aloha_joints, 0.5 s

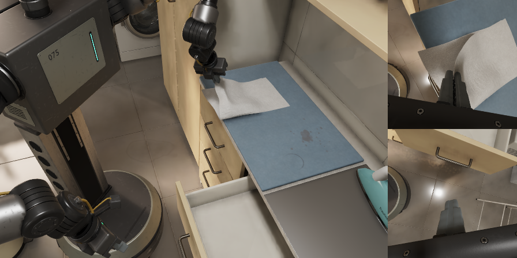R joints 101 63 -115 131 -52 -19 -104, 460 -311 942, 36 23 -90, 91 -30 28, 0. L joints 118 31 -139 134 -75 -9 103, 411 383 965, 11 42 -90, 98 12 17, 2. Torso joints 754. Camera 764 -510 1715, -31 61 -73, 89 45 0
[2.059, 0.543, -2.435, 2.345, -1.306, -0.165, 1.802, 0.02, 1.765, 1.099, -2.015, 2.279, -0.914, -0.332, -1.816, 0.00, 0.754]

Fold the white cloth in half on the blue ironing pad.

[2.056, 0.545, -2.437, 2.357, -1.308, -0.176, 1.829, 0.00, 1.765, 1.099, -2.015, 2.280, -0.914, -0.333, -1.815, 0.01, 0.754]
